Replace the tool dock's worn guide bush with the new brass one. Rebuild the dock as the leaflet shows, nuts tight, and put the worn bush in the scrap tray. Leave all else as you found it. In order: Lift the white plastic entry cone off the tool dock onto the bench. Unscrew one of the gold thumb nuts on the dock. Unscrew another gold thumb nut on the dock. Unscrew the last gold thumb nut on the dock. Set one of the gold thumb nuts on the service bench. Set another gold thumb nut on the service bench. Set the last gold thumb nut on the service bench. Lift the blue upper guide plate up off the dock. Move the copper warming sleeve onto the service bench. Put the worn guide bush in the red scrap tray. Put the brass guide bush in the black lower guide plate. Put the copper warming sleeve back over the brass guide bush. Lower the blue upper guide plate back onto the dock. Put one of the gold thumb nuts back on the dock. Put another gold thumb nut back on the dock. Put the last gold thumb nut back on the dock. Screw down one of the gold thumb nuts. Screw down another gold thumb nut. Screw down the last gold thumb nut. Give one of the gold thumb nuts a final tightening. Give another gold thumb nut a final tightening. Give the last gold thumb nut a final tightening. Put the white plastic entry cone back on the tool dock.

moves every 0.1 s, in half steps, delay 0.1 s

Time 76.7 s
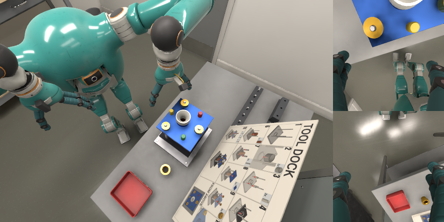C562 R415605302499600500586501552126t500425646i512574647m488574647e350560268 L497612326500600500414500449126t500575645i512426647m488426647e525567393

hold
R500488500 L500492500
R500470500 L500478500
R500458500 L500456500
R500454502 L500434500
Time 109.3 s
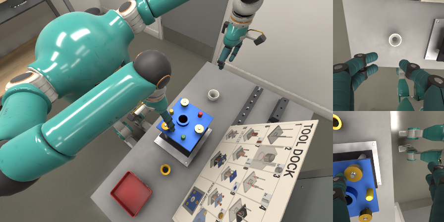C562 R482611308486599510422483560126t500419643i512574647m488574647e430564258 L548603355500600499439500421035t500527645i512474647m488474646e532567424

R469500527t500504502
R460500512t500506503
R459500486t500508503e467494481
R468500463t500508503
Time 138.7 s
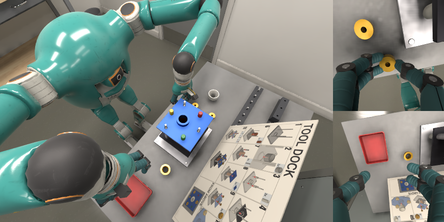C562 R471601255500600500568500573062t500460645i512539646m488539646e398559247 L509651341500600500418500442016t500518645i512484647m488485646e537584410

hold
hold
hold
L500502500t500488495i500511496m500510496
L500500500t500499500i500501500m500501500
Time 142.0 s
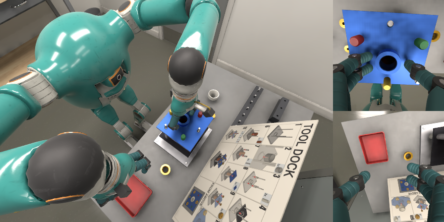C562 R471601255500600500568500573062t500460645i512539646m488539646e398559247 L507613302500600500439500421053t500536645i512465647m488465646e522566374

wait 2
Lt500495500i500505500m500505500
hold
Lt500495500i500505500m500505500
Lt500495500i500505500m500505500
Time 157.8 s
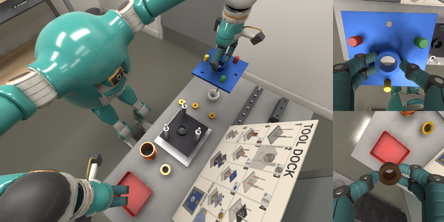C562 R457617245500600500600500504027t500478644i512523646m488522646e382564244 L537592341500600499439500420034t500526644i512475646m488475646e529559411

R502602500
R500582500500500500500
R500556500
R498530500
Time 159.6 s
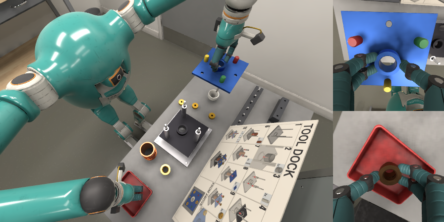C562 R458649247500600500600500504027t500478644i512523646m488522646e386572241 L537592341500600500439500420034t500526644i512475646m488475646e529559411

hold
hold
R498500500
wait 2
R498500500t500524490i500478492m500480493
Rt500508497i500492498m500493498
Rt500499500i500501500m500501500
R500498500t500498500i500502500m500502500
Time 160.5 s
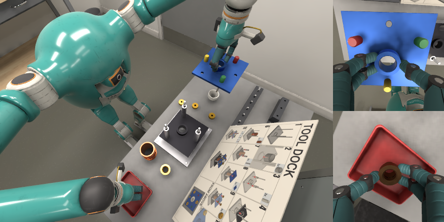C562 R458649247500600500600500504029t500477644i512524646m488522646e385572241 L537592341500600500439500420034t500526644i512475646m488475646e529559411

Rt500498500i500503500m500503500
R500494500t500497500i500504500m500504500
R500480500t500494500i500506500m500507500
R500464500t500494501e494486504
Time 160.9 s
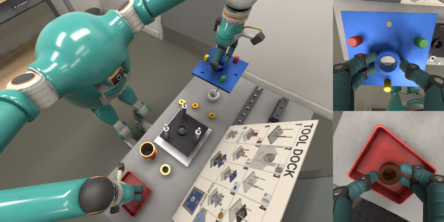C562 R458648247500600500600500504036t500474644i512527646m488526646e385572241 L537592341500600500439500420034t500526644i512475646m488475646e529559411

R500456502500498500500m500504501e496480506
R504456506500496500500t500497501i500501501
R518468511500488500500
R533482519500478502500
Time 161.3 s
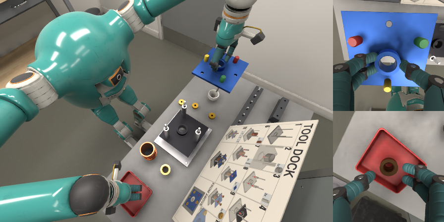C562 R459639247501600500600500507046t500468645i512532646m488531647e386569242 L537592341500600500439500420034t500526644i512475646m488475646e529559411

R553492530500462502500
R572498541500450500500
R582500549500442500500e585498512
R584500550500442500500e589500518
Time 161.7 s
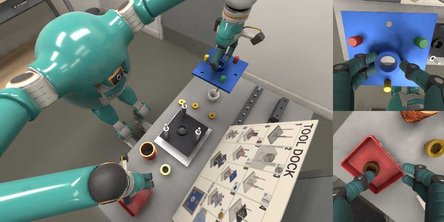C562 R472638255500600500593501538047t500468645i512531647m488531647e402568244 L537592341500600500439500420034t500526644i512475646m488475646e529559411

R578500547500446498500e579502521
R566502539500454498500
R543506524500468498500
R525512513500482500500
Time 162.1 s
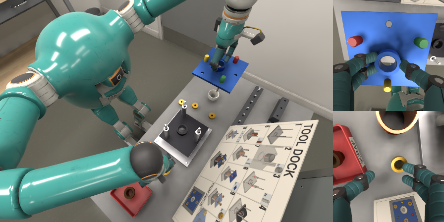C562 R488638264500600500572500569047t500468645i512531647m488531647e416569248 L537592341500600500439500420034t500526644i512475646m488475646e529559411

R510522506 Lt500463483i500535483m500532485
R502526502
R498516500500500498500
hold
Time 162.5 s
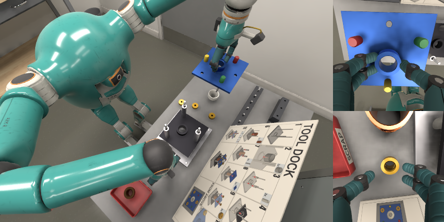C562 R490643265499600500568500573047t500468645i512531647m488531647e418572248 L537592341500600500439500420034t500527645i512475646m488476645e529559411

R500500500
hold
R500502500
R500514502 Lt500461482i500533485m500530487
R500528504
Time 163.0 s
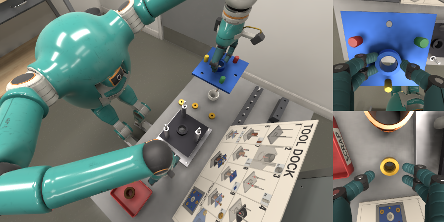C562 R490643265500600500568500573047t500468645i512531647m488531647e418572248 L537592341500600500439500420034t500527645i512476646m488476645e529559411

R500532504
R500528502
R498518500
hold
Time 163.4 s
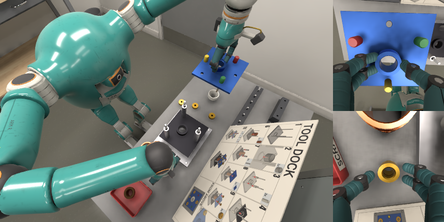C562 R490650266500600500568500573047t500468645i512531647m488531647e419575248 L537592341500600500439500420034t500527645i512475646m488476645e529559411

hold
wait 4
R502498500
hold
R500500502
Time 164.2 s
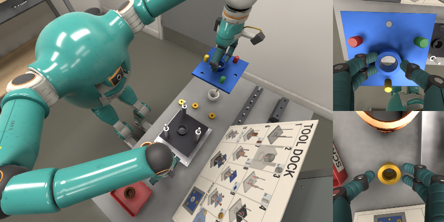C562 R490650266500600500568500573047t500468645i512531647m488531647e419575248 L537592341500600500439500420034t500527645i512475646m488476645e529559411

hold
Rt500504500i500495500m500495500
Rt500505500i500494500
Rm500495500
Rt500505500i500494500m500495500
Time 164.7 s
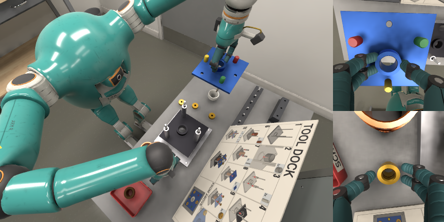C562 R490650266500600500568500573039t500471645i512527647m488527647e419575248 L537592341500600500439500420034t500527645i512475646m488476645e529559411

Rt500505500i500494500m500495500
Rt500505500i500494500m500495500
Rt500499500i500499500m500495500
Rt500501500i500498499m500499500
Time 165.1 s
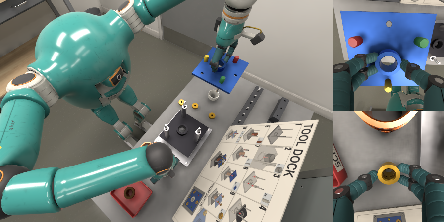C562 R490650266500600500568500573032t500473646i512523647m488522647e419575248 L537592341500600500439500420034t500527645i512475646m488476645e529559411

Rt500515495i500488496m500490497
Rt500528488i500478492m500481492
R500496500t500527488m500481492
R500474500t500526489i500478492m500481493e496480504
R500448500m500481493
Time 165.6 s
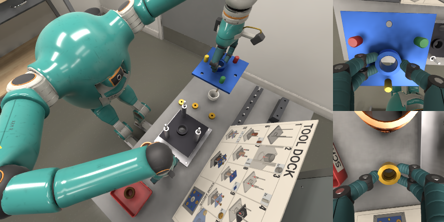C562 R490649266500600500568500573028t500477645i512522647m488521646e419573248 L537592341500600500439500420034t500527645i512475646m488476645e529559411

R498418502t500525490
R498398502t500526489i500476491m500479492
R498386500t500530486i500474489m500477490e493454514
R498386500t500533484i500471488m500474489e495452518
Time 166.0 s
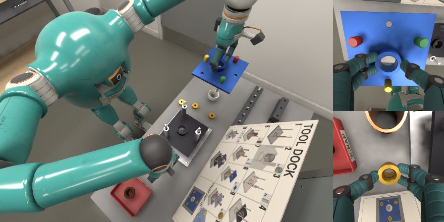C562 R490630266500600500568500573028t500477645i512522647m488521646e417565250 L537592341500600500439500420034t500527645i512475646m488476645e529559411

R500390504t500534482i500470487m500473488e501454522
R505396514
R518418539
R531442569
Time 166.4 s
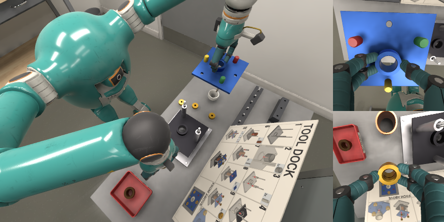C562 R491607268501600500568500573027t500477644i512522647m488521646e419556255 L537592341500600500439500420034t500527645i512475646m488476645e529559411

R542472588
R546492598e560484549
R546504596e558488552
R542510588e554494550
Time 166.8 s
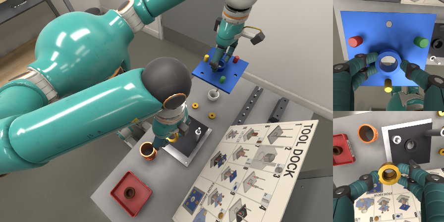C562 R500602288500600499568501573027t500477644i512522647m488521646e432553266 L537592341500600500439500420034t500527645i512475646m488476645e529559411

R533536569e543510532
R522564545e533524513
R511590522e520532495
R502600506502500500500e511540484
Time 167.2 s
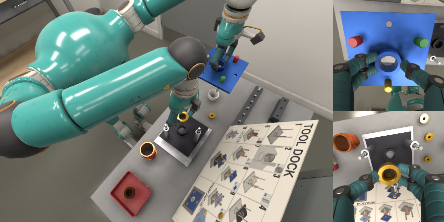C562 R507612301500600499568501573027t500477644i512522647m488521646e439557270 L537592341500600500439500420034t500527645i512475646m488476645e529559411

R500584498e505536482 Lt500461481m500529488
R500560498
R498530500
hold
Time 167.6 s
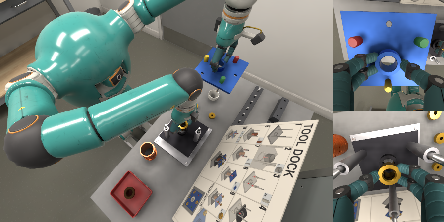C562 R507629301500600500568500573027t500477644i512522647m488521646e440563267 L537592341500600499439500420034t500527645i512475646m488476645e529559411

hold
R500498500
R500500500
R500506500
R500514498
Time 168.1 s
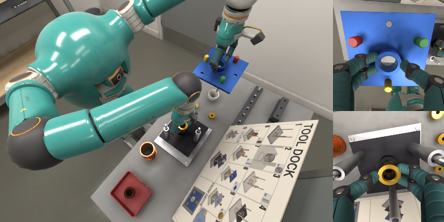C562 R507629301500600500568500573027t500477644i512522647m488521646e440564267 L537592341500600500439500420034t500527645i512475646m488476645e529559411

R500518498
R500518500
R500518500
R498516500
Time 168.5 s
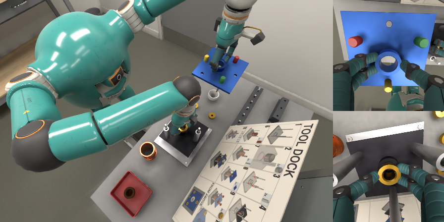C562 R507633301500600500568500573027t500477644i512522647m488521646e441566267 L537592341500600500439500420034t500527645i512475646m488476645e529559411

R498508500
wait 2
Rt500518493i500484495m500486495
Rt500501500i500499500m500499500
Rt500499500i500501500m500501500
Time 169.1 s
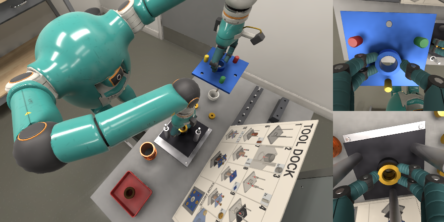C562 R507635301500600500568499573028t500477644i512522646m488521646e441566266 L537592341500600500439500420034t500527645i512475646m488476645e529559411

R500502500t500498500i500503500m500503500
R500500500t500498499i500504500m500504500
R500494500t500493500i500509500m500511501
R498476500t500483500i500515500m500518500
